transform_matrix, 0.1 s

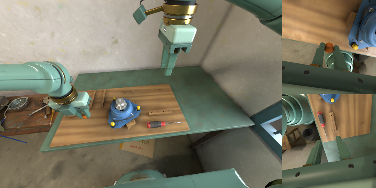R 416 -119 350, -1 0 -100, 100 0 -1, 33. L 387 213 159, 1 0 -100, 1 -100 0, 21. Base. Camera 162 -9 525, 65 -7 -75, -11 -99 0
right matrix: -0.004 1.000 -0.008 0.416 1.000 0.004 0.000 -0.119 0.000 -0.008 -1.000 0.350; gripper: 0.033
left matrix: 1.000 0.008 0.007 0.387 0.008 -1.000 -0.002 0.213 0.007 0.002 -1.000 0.159; gripper: 0.021
base: 0.000 0.000 0.000

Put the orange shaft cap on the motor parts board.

right matrix: -0.004 1.000 -0.007 0.424 1.000 0.004 0.001 -0.078 0.001 -0.007 -1.000 0.316
left matrix: 1.000 0.008 0.004 0.368 0.008 -1.000 0.004 0.257 0.004 -0.004 -1.000 0.128; gripper: 0.000
